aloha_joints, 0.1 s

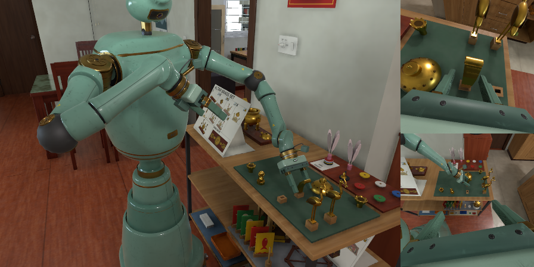R joints 67 54 -49 135 -125 82 -22, 409 -107 416, 38 62 -69, 92 -35 20, 110. L joints 74 31 -120 61 30 -3 -113, 622 214 55, 61 -35 -71, -50 -86 0, 55. Torso joints 395. Base. Camera 882 -779 720, -55 73 -41, 80 60 -1
[1.287, 0.536, -2.095, 1.062, 0.527, -0.061, -1.969, 0.50, 1.177, 0.946, -0.852, 2.356, -2.184, 1.436, -0.388, 1.00, 0.395, 0.000, 0.000, 0.000]

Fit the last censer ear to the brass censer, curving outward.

[1.288, 0.534, -2.099, 1.059, 0.528, -0.058, -1.969, 0.14, 1.177, 0.946, -0.852, 2.356, -2.184, 1.436, -0.388, 1.00, 0.395, 0.000, 0.000, 0.000]
